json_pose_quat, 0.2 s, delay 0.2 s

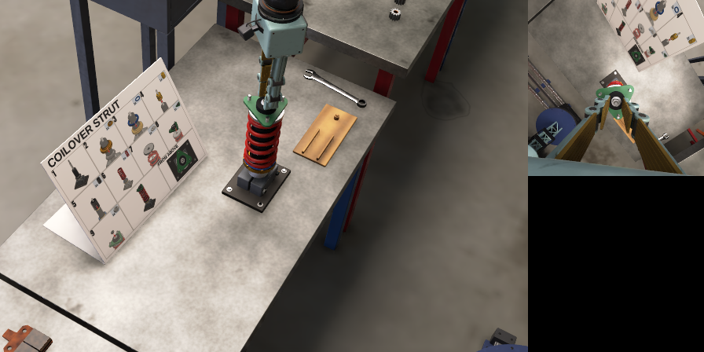R 919 22 326, 0 0 -100, 72 -70 0, 31. Camera 431 1146 1520, 25 -59 -77, -87 -48 9
{"arm": {"position": [0.919, 0.022, 0.326], "rotation": [0.001, 0.921, 0.390, 0.000], "gripper": 0.031}}

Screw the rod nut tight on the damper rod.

{"arm": {"position": [0.919, 0.022, 0.325], "rotation": [0.001, 0.740, 0.672, 0.000]}}
